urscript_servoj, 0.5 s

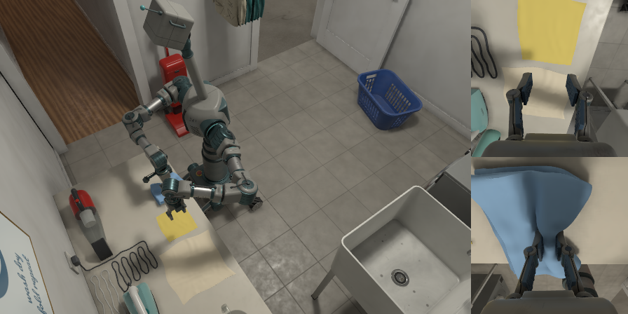R joints 95 -8 -88 91 -96 92 -87, 382 165 785, -1 1 -100, 8 -100 -1, 17. L joints 138 79 -111 111 101 -101 -54, 423 429 924, 1 0 -100, -100 -7 -1, 54. Torso joints 203. Base. Camera 575 1181 2310, -32 -51 -80, -85 52 0
servoj([1.6578, -0.1323, -1.5350, 1.5826, -1.6728, 1.6114, -1.5124]) # right
rq_move(210) # right
servoj([2.4158, 1.3853, -1.9424, 1.9445, 1.7670, -1.7704, -0.9397]) # left
rq_move(111) # left
set_torso([0.203])
set_base([0.000, 0.000, 0.0000])

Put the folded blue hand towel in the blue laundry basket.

servoj([1.6911, -0.1569, -1.5057, 1.5579, -1.6378, 1.6439, -1.5092]) # right
rq_move(233) # right
servoj([2.4172, 1.3869, -1.9416, 1.9447, 1.7673, -1.7717, -0.9405]) # left
set_base([0.000, 0.000, 0.0002])
